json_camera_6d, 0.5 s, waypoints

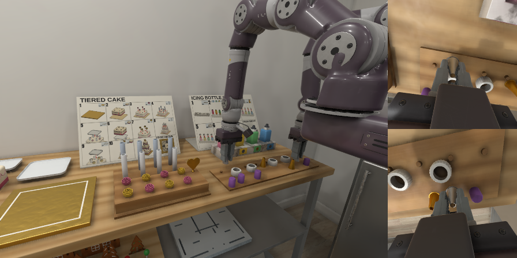R 449 113 787, -4 96 29, 91 -9 41, 18. L 133 117 735, -4 95 30, 91 -9 41, 18. Base. Camera 376, 3 -96 -29
{"right": {"position": [0.449, 0.113, 0.787], "rotation": [-0.421, -0.279, 0.863, 0.906, -0.092, 0.413], "gripper": 0.018}, "left": {"position": [0.133, 0.117, 0.735], "rotation": [-0.418, -0.286, 0.862, 0.907, -0.088, 0.411], "gripper": 0.018}, "base": [0.000, 0.000, 0.000]}

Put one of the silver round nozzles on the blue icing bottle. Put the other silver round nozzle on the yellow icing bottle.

{"right": {"position": [0.411, -0.023, 0.902], "rotation": [-0.421, -0.277, 0.864, 0.907, -0.092, 0.412], "gripper": 0.000}, "left": {"position": [0.202, -0.008, 0.833], "rotation": [-0.418, -0.278, 0.865, 0.908, -0.089, 0.410], "gripper": 0.000}, "base": [0.000, 0.000, 0.000]}
